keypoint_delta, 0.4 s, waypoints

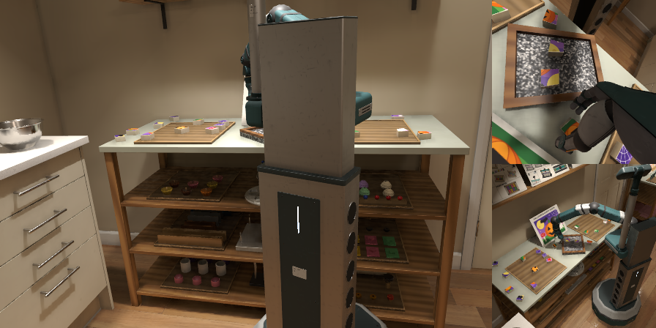R 44 313 1756, 19 85 50, -19 53 -83, 56, tips 15 11 124, 21 82 125, 4 82 126. Base. Camera 402, -2 31 95, 100 6 0

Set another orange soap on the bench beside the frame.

R592509435567479479521488523t500500500i500500500m500501500 B500500500
